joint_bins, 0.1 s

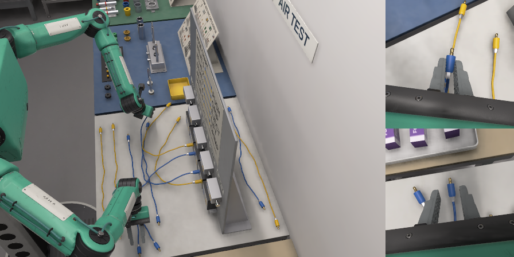R joints 69 42 -115 105 -128 93 -13, 455 -332 61, -1 -57 -82, -100 0 1, 31. L joints 79 35 -122 101 42 -80 138, 573 279 86, 35 46 -82, 79 -61 0, 14. Torso joints 832. Base. Camera 540 -935 1355, 13 64 -76, 98 -19 0

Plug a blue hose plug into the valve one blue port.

128 128 128 128 128 128 128 73 130 129 127 130 123 134 119 0 128 128 128 128
